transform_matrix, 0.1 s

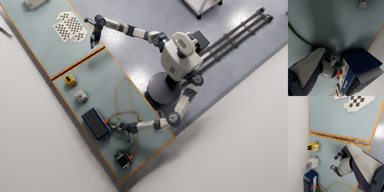R 544 -534 207, 67 69 -27, 19 -51 -84, 13, tips 15 27 124, 15 67 126, 6 43 74, -10 40 66, -21 39 59. L 794 100 40, 66 -75 -7, -2 -12 99, 0, tips 16 -37 124, 18 -60 125, 7 -45 64, -10 -43 57, -22 -41 52. Base. Camera 676 278 1450, -18 -16 -97, -80 59 5
right matrix: 0.721 0.192 0.666 0.544 -0.505 -0.512 0.695 -0.534 0.475 -0.837 -0.272 0.207; gripper: 0.013; thumb: 0.015 0.027 0.124; index: 0.015 0.067 0.126; middle: 0.006 0.043 0.074; ring: -0.010 0.040 0.066; little: -0.021 0.039 0.059
left matrix: 0.750 -0.021 0.661 0.794 0.655 -0.118 -0.746 0.100 0.094 0.993 -0.075 0.040; gripper: 0.000; thumb: 0.016 -0.037 0.124; index: 0.018 -0.060 0.125; middle: 0.007 -0.045 0.064; ring: -0.010 -0.043 0.057; little: -0.022 -0.041 0.052
base: 0.000 0.000 0.000

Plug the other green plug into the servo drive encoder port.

right matrix: 0.721 0.192 0.666 0.545 -0.505 -0.512 0.695 -0.534 0.474 -0.837 -0.272 0.207; thumb: 0.016 0.027 0.124; index: 0.015 0.067 0.125; middle: 0.006 0.044 0.073; little: -0.021 0.039 0.060
left matrix: 0.749 -0.024 0.662 0.798 0.656 -0.118 -0.746 0.099 0.096 0.993 -0.072 0.042; thumb: 0.019 -0.061 0.114; index: 0.020 -0.035 0.114; middle: 0.007 -0.045 0.063; little: -0.022 -0.041 0.051
